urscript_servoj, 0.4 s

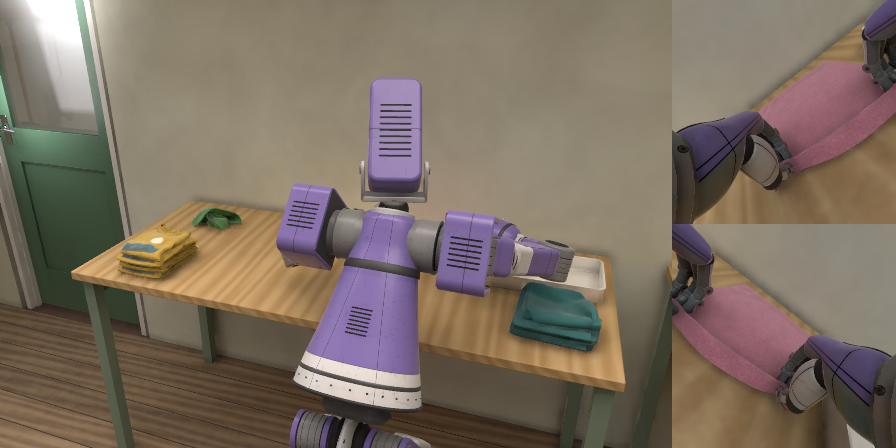R joints 97 37 -79 105 34 -75 68, 574 -82 15, 4 0 -100, 100 5 4, 4, tips 17 41 121, 21 58 123, 4 61 124, -13 60 122. L joints 78 34 -53 105 27 -80 50, 580 112 14, 4 -1 -100, -100 6 -4, 5, tips 17 -40 121, 21 -59 123, 4 -61 123, -13 -60 122. Torso joints 353. Base. Camera -1085 -351 879, 85 35 -39, 38 -93 -1
servoj([1.6990, 0.6391, -1.3873, 1.8377, 0.5950, -1.3008, 1.1931]) # right
rq_move(245) # right
set_thumb([0.017, 0.041, 0.121]) # right
set_index([0.021, 0.058, 0.123]) # right
set_middle([0.004, 0.061, 0.124]) # right
set_ring([-0.013, 0.060, 0.122]) # right
servoj([1.3559, 0.5959, -0.9190, 1.8371, 0.4746, -1.3972, 0.8661]) # left
rq_move(242) # left
set_thumb([0.017, -0.040, 0.121]) # left
set_index([0.021, -0.059, 0.123]) # left
set_middle([0.004, -0.061, 0.123]) # left
set_ring([-0.013, -0.060, 0.122]) # left
set_torso([0.353])
set_base([0.000, 0.000, 0.0000])

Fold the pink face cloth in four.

servoj([1.6986, 0.6318, -1.3870, 1.8152, 0.6004, -1.2913, 1.1824]) # right
rq_move(255) # right
set_thumb([0.017, 0.048, 0.118]) # right
set_index([0.020, 0.052, 0.122]) # right
set_middle([0.004, 0.057, 0.123]) # right
set_ring([-0.013, 0.057, 0.122]) # right
servoj([1.3579, 0.5887, -0.9205, 1.8134, 0.4774, -1.3864, 0.8576]) # left
rq_move(255) # left
set_thumb([0.016, -0.048, 0.119]) # left
set_index([0.021, -0.053, 0.122]) # left
set_middle([0.004, -0.057, 0.123]) # left
set_ring([-0.013, -0.058, 0.122]) # left
